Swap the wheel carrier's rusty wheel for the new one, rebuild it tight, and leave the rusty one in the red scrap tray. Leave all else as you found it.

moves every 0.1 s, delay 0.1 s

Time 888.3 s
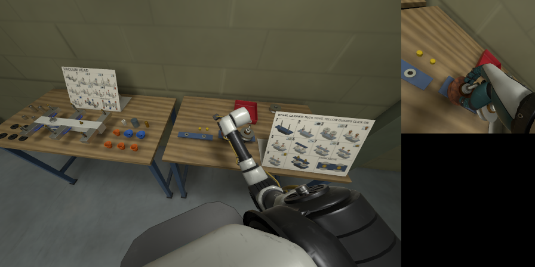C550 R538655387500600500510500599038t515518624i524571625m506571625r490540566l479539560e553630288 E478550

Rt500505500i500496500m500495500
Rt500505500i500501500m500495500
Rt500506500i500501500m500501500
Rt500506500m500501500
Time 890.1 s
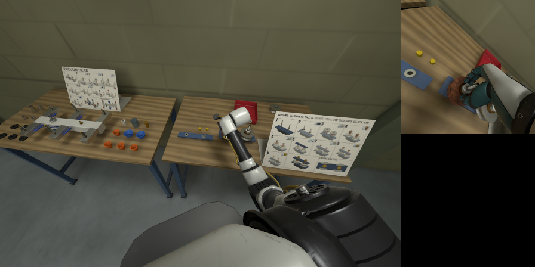C550 R538655387500600500510500599029t515524625i523568625m506567626r490541558l479540552e553630288 E478550

Rt500510498r499501499l500501499
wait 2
R499498499
hold
R499496499
R499495499
R500494499
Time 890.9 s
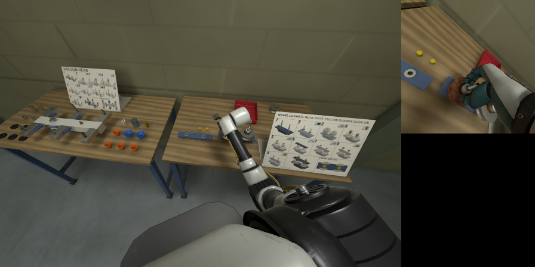C550 R538655387500600500510500599029t515524625i523568625m506567626r490542556l478542551e553630287 E478550

R500494499
R500495499
R499495499
R499494499
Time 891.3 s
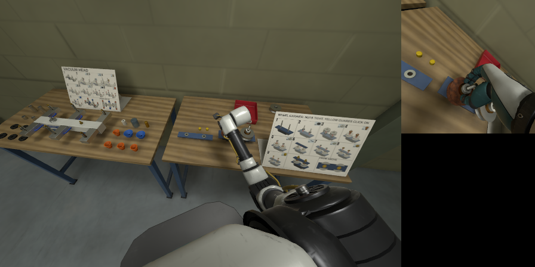C550 R538654387500600500510500599029t515524625i523568625m506567626r490542556l478542551e554630288 E478550

R499494500
R500495500
Rt501507498i500496499m500496499r500501500
R499497499t501507498m500496499
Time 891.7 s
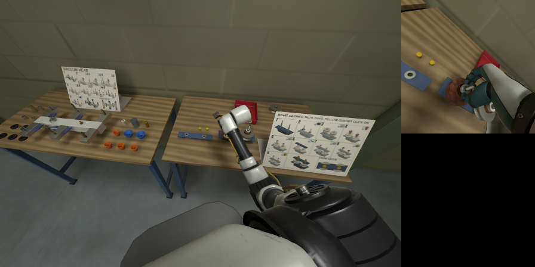C550 R538652387500600500510500599020t515529624i523565625m506563624r490542556l478542551e554630289 E478550

hold
Ri500497500
Rt500507499
hold
